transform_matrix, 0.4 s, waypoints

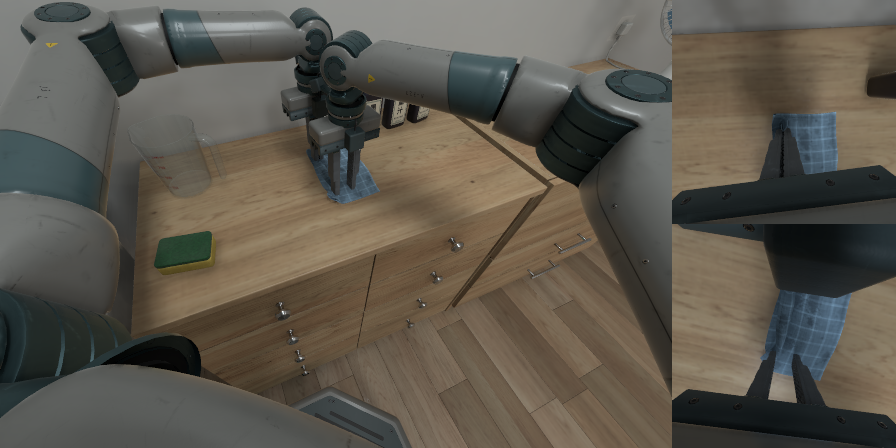R 566 195 23, 0 1 -100, 78 -63 0, 30. L 648 299 24, 0 0 -100, 78 -63 0, 2. Camera 127 32 455, 59 24 -77, 38 -92 0
right matrix: 0.628 0.778 0.001 0.566 0.778 -0.628 0.006 0.195 0.005 -0.003 -1.000 0.023; gripper: 0.030
left matrix: 0.629 0.777 0.001 0.648 0.777 -0.629 -0.003 0.299 -0.002 0.002 -1.000 0.024; gripper: 0.002

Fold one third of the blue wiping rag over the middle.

right matrix: 0.629 0.777 0.002 0.567 0.777 -0.629 0.006 0.194 0.006 -0.003 -1.000 0.032
left gripper: 0.003
